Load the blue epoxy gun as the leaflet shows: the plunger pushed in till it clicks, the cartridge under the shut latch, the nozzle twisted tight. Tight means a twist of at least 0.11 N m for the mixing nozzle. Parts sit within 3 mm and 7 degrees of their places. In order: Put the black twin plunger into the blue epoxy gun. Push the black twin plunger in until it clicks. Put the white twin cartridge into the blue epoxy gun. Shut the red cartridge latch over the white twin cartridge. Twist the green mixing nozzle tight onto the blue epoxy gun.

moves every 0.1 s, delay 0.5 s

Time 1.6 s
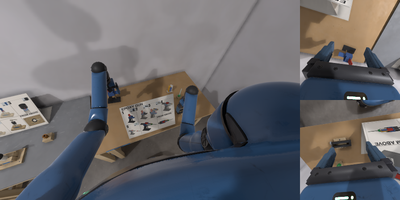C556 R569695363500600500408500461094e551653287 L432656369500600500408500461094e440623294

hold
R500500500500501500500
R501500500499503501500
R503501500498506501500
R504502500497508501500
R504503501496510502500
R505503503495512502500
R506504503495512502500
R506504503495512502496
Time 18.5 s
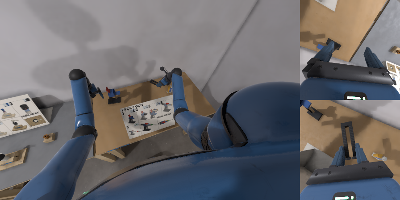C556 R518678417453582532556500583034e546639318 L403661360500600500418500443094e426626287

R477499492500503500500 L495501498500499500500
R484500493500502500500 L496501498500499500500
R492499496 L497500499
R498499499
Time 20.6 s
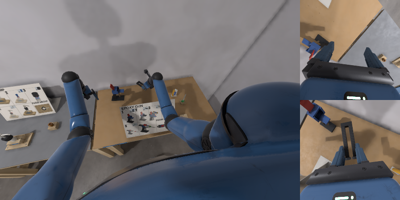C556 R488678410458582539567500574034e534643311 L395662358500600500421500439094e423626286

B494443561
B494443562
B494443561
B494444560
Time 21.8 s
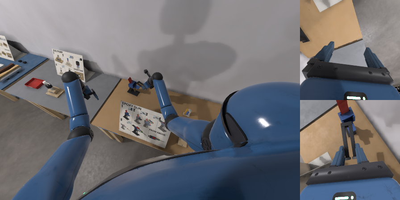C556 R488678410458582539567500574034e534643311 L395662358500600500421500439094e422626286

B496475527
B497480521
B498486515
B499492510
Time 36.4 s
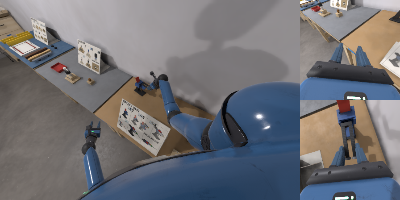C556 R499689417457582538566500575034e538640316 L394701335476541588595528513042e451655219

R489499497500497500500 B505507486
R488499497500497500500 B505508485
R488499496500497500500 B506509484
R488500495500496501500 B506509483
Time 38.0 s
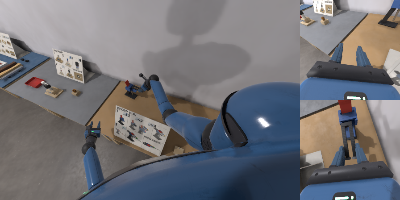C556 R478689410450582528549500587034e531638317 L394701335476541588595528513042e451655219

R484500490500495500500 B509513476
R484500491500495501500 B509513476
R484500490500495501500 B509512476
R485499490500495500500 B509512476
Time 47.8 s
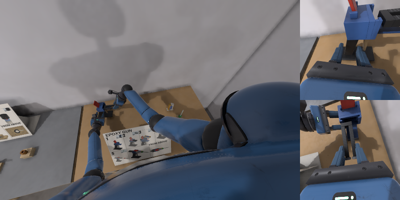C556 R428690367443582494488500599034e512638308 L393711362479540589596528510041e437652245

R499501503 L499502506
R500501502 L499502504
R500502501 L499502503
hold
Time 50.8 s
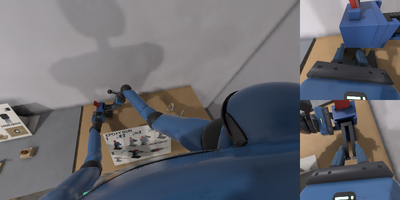C556 R426693369443582495491500600034e510635311 L391714368480541589596527510034e433649254

R499499500
R499499499
R499499499
R499500500
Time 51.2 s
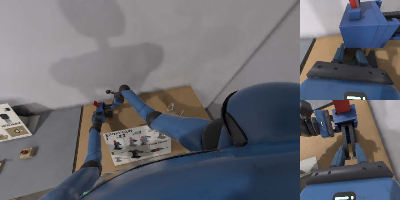C556 R423693369443582495492500600034e508634311 L391714368480541589596527510034e433649254

R499500500
R498499499
hold
R499500499
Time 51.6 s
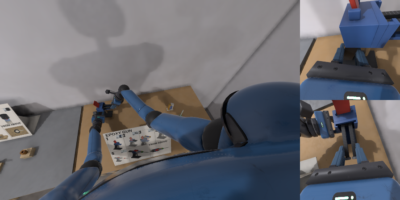C556 R423692369443582495492500600034e508633311 L391714368480541589596527510034e433649254

R498500499
R498500500
R499499500
R499499500
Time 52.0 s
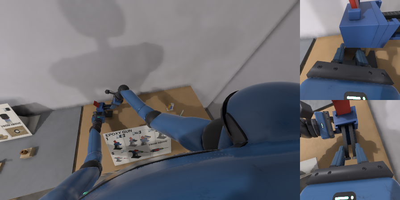C556 R422693369443582495492500600034e507633311 L391714368480541589596527510034e433649254

R498499500
R498499499 L500499499
R498500499
R498500499
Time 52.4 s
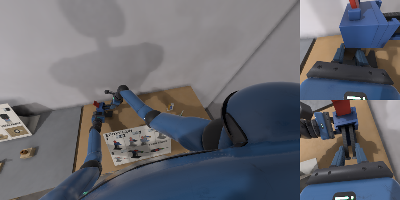C556 R421693368443582495492500600034e507633312 L391714368480541589596527510034e433649254

hold
hold
hold
hold
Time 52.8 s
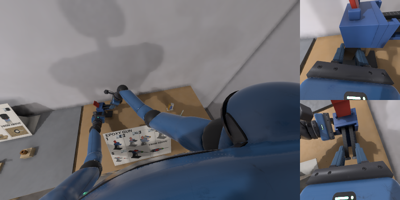C556 R420693368443582495492500600034e506632312 L391714368480541589596527510034e433649253

hold
hold
R501499499
hold
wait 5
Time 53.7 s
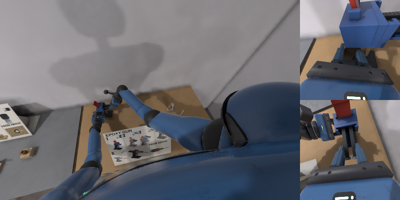C556 R420693368443582495492500600034e506632312 L391714368480541589596527510034e433649253

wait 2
R499499500
R498499500
R496499499
R495499499
R495499499
R495499499
R495499500
R495499500
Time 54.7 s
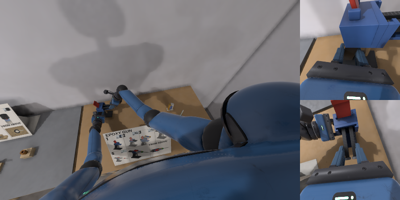C556 R419693368443582495492500600034e506631312 L391714368480541589596527510034e433649253

R495499499
R495499499
R495499499
R495499499
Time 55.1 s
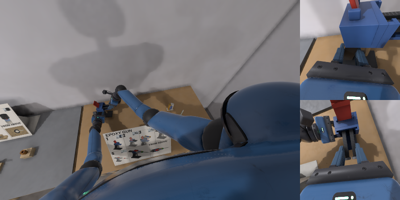C556 R417693368443582495492500600034e503629313 L391714368480541589596527510034e433649253

R494499499
R494499499
R495499499
R496499498
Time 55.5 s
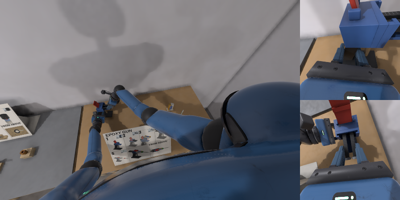C556 R415693368443582495492500600034e502628314 L391714368480541589596527510034e433649253

hold
R499499499
hold
hold
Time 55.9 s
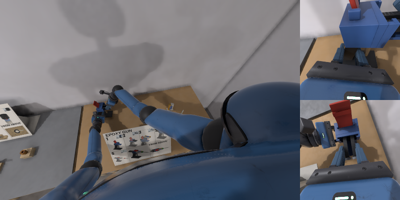C556 R412693368443582495492500600034e500626314 L391714368479541589596527510034e433649253

hold
hold
hold
hold
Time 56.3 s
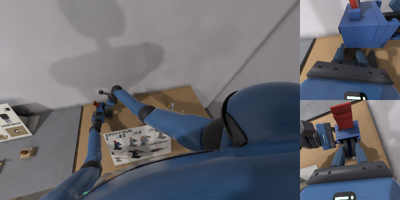C556 R411693367443582495492500600034e499625315 L391714368480541589596527510034e433649253

hold
R501499499500500500518
hold
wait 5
R503499500
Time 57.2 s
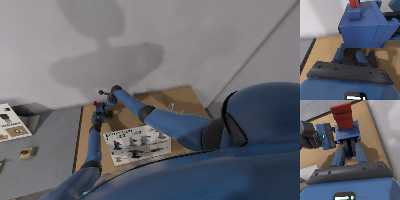C556 R411693367443582495492500600034e499625314 L391714368480541589596527510034e433649253

R507499501
R512500501
R516500501
R518501501
R518502501
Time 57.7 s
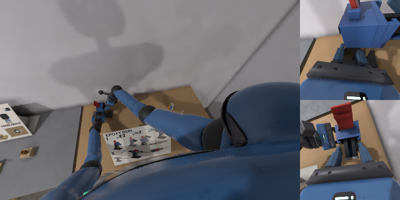C556 R411693367443582495492500600052e499625315 L391714368480541589596527510034e433649253

R515503501
R512503501
R508502500
R503501500
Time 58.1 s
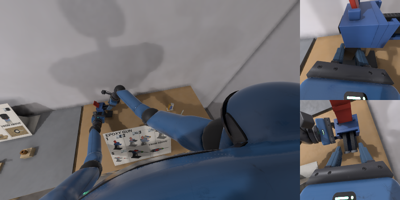C556 R417693368443582495492500600052e503629313 L391714368480541589596527510034e433649253

hold
R500499500500500500460
hold
hold
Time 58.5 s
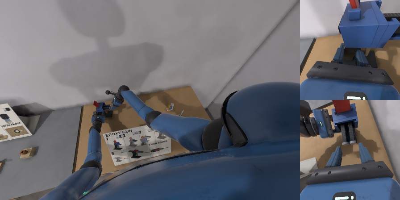C556 R423694368443582495492500600052e508633311 L391714368480541589596527510034e433649253

hold
hold
hold
R500500499
hold
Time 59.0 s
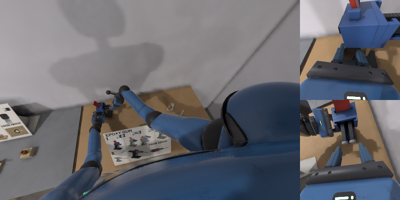C556 R423694369443582495492500600048e508634311 L391714368480541589596527510034e433649253

hold
hold
R498499500
R496500500
R495500500
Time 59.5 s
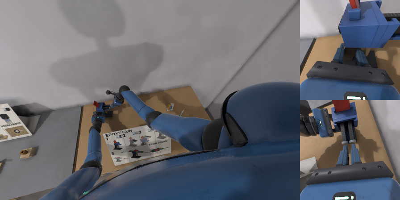C556 R423694368443582495492500600012e508634311 L391714368480541589596527510034e433649253

R494499499
R494499499
R495500499
R495500499
R494499499
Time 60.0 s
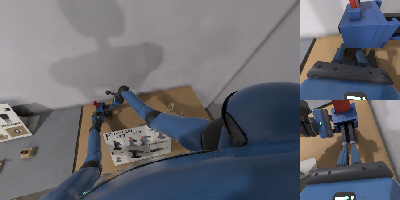C556 R422695369443582495492500600012e507632312 L391714368480541589596527510034e433649253

R494498500
R495499500
R495499499
R495499499
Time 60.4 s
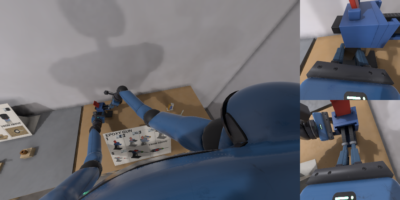C556 R419695368443582495492500600012e505631312 L391714368480541589596527510034e433649253

R495499500
R495499500
R495500499
R495499499
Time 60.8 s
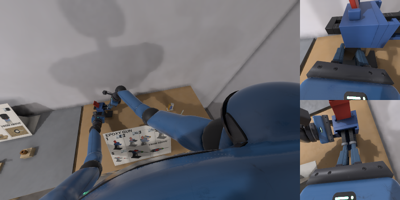C556 R417694368443582495492500600012e503629313 L391714368480541589596527510034e433649253

R495499499
R495499499
R496500499
R495499499e496498502
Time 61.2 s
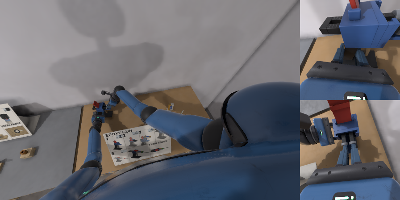C556 R414694368443582495492500600012e501627314 L391714368480541589596527510034e433649253

R495499499
R495499499
R495499499
R496500499
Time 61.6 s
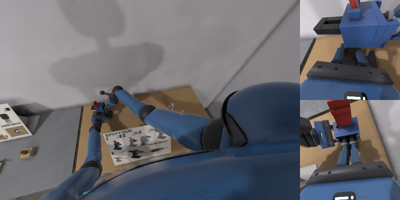C556 R412694368443582495492500600012e499625315 L391714368480541589596527510034e433649253

hold
R500500499
hold
hold
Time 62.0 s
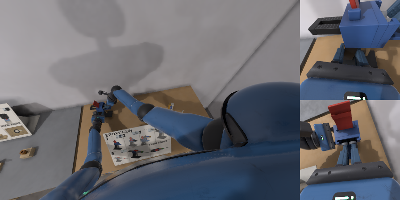C556 R410694367443582495492500600012e497623316 L391713368480541589596527510034e433649253

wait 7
R499499500
R498499499
R497499499
hold
R498499500
R498499500
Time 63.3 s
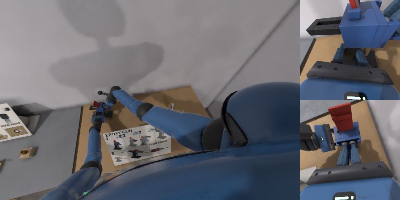C556 R409694367443582495492500600012e496622316 L391713368479541589596527510034e433649253

hold
R499499500
R499500500
hold
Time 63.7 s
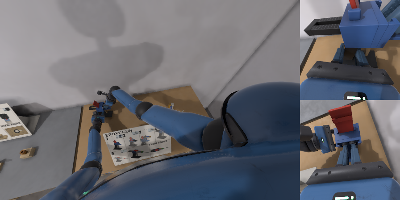C556 R408694367443582495492500600012e495620317 L391713368479541589596527510034e433649253

R498499500
R498499499
hold
R499500498
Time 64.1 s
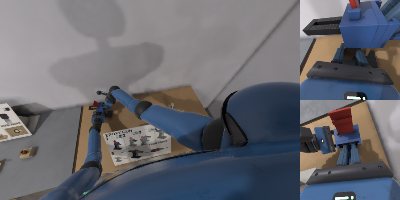C556 R407694368443582495492500600012e494618318 L391713368479541589596527510034e433649253

R498499499
R498499499
R498499499 L501499500
R498499499
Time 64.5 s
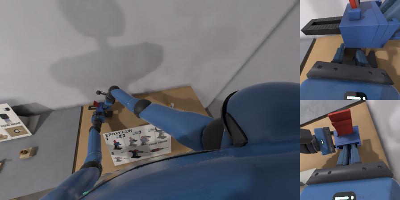C556 R406694368443582495492500600012e493617318 L391713368479541589596527510034e433649253

R498499500
R497499500
hold
R497499499
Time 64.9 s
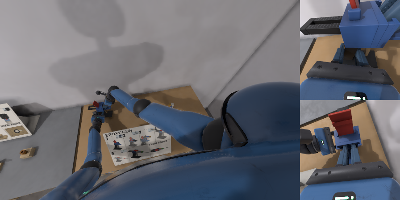C556 R406694367443582495492500600012e493616318 L391713368479541589596526510034e433649253

R497499498
hold
hold
hold
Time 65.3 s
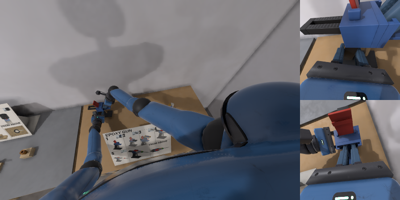C556 R405694368443582495492500600012e492614319 L391713368479541589596526510034e433649253

hold
hold
hold
hold
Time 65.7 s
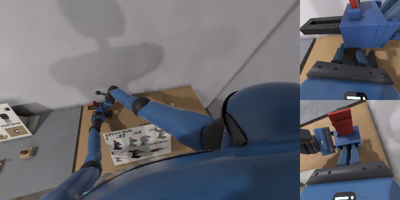C556 R405694368444582495492500600012e491614319 L391713368479541589596526511034e433649253

R503498499
R510498500
R521499501
R529496501500499500500
R534489499502498498500
R536482497504497496500
R534477496506495494500
R531474496508493492500
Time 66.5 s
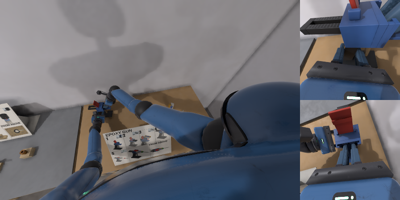C556 R410693368443582495492500600012e498623316 L392713368479541589596527510034e434649253

R530474496509493491500
R529476496509492490503
R528478496509492491500
R528479497509492491508
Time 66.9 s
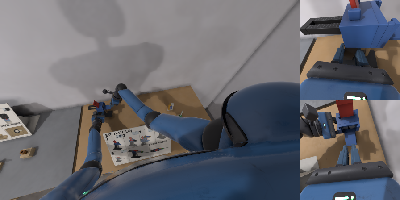C556 R425686367448585498487495599012e508635309 L391713368480541589596527510034e433649253

R529481496509491491500
R529484494509491492513
R529486495509491492500
R530487496509490492505
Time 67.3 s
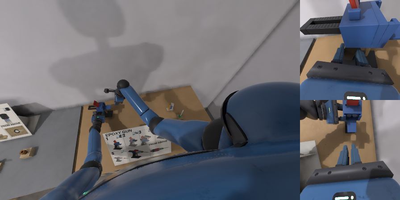C556 R436676366458591504475484596012e512639305 L391713368480541589596527510034e433649253

R532489497509490493500
R533491498509490494505
R534493499509489494500
R535495499508489494505
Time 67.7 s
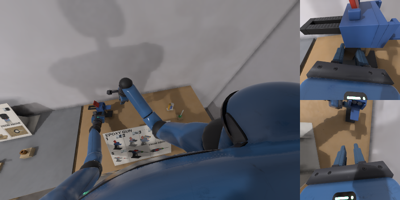C556 R449669364468594513461475589025e516643301 L391713368479541589596527510034e433649253

R535499499508489494500
R536502499508489494505
R537504498507488495500
R538505499507488496505
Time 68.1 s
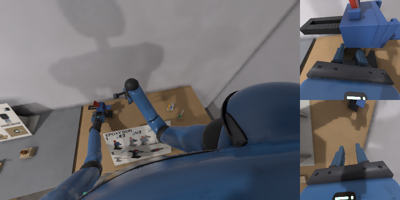C556 R463664363475594522445468577035e522647296 L391713368479541589596527510034e433649253

R539507500507488496500
R539509500506488495505
R538511501506489495500
R537514501506489495505
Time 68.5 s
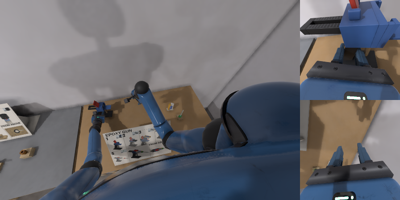C556 R479664362478593530430464562045e530650290 L391713368480541589596527510034e433649253

R537517502505489495500
R537517503505489495505
R536516503505489494500
R535517503504489493504
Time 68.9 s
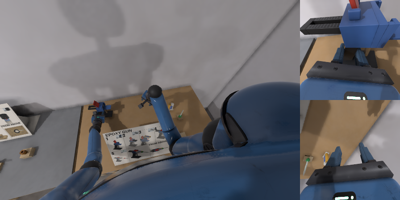C556 R497668362478591535418464544055e539654281 L391713368479541589596527510034e433649253

R535519505504490493500
R534521507505490492500
R534522509505490491500
R534522510505491491500
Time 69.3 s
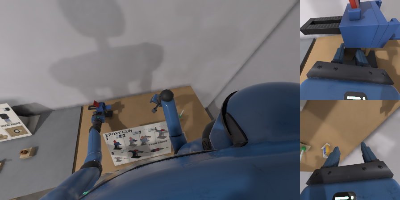C556 R513675364478590538409467525065e545655272 L391713368480541589596527510034e433649253

R531523512505492490500
R528523513505493490500
R524522513505494490500
R520521512504495491500
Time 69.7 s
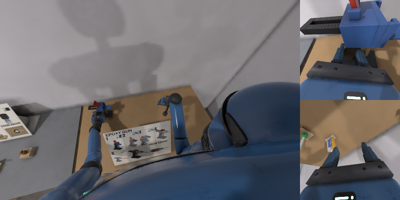C556 R529684366482589541403477508069e546655267 L391713368480541589596527510034e433649253

R515516509503497493500
R510510506503498496500
R505504503502499498500
hold
